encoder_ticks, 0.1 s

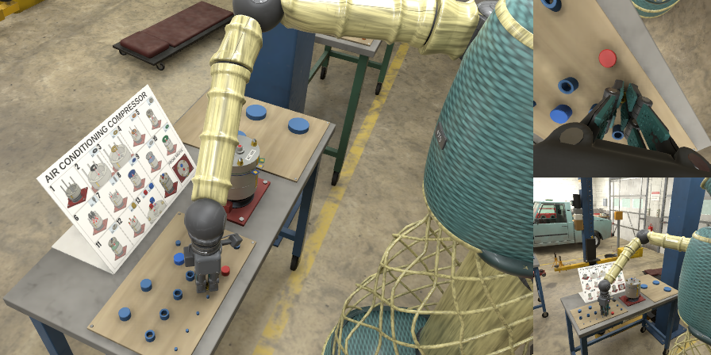R joints 95 6 51 93 93 51 -110, 668 128 19, 1 1 -100, -25 97 0, 8. Torso joints 831. Camera 567 762 991, -2 -72 -69, -100 -4 7
3123,2112,2629,3102,3107,2628,798,8,831

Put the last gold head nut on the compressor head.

3130,2115,2632,3108,3111,2632,798,0,831
